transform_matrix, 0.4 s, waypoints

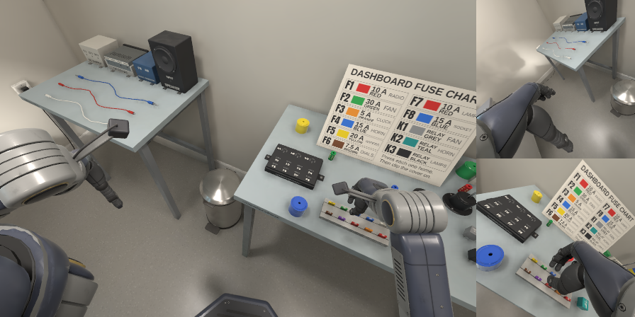R 424 -249 97, 2 1 -100, 97 -24 2, 16, tips 15 31 124, 24 62 125, 6 62 125, -10 40 66, -22 39 60. L 302 336 234, 8 -5 -100, -58 -82 0, 96, tips 15 12 123, 21 -106 124, 4 -106 125, -13 -107 122, -28 -104 102. Base. Camera 107 13 626, 62 11 -77, 17 -99 0
right matrix: 0.243 0.970 0.019 0.424 0.970 -0.244 0.005 -0.249 0.010 0.017 -1.000 0.097; gripper: 0.016; thumb: 0.015 0.031 0.124; index: 0.024 0.062 0.125; middle: 0.006 0.062 0.125; ring: -0.010 0.040 0.066; little: -0.022 0.039 0.060
left matrix: 0.812 -0.578 0.080 0.302 -0.576 -0.816 -0.054 0.336 0.096 -0.003 -0.995 0.234; gripper: 0.096; thumb: 0.015 0.012 0.123; index: 0.021 -0.106 0.124; middle: 0.004 -0.106 0.125; ring: -0.013 -0.107 0.122; little: -0.028 -0.104 0.102
base: 0.000 0.000 0.000

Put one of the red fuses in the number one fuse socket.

right matrix: 0.297 0.955 0.019 0.410 0.955 -0.297 -0.005 -0.279 0.000 0.020 -1.000 0.076; thumb: 0.015 0.032 0.124; index: 0.024 0.063 0.125; middle: 0.006 0.061 0.125; little: -0.021 0.039 0.060
left matrix: 0.812 -0.578 0.081 0.303 -0.576 -0.816 -0.053 0.337 0.097 -0.003 -0.995 0.233
base: 0.000 0.001 0.000
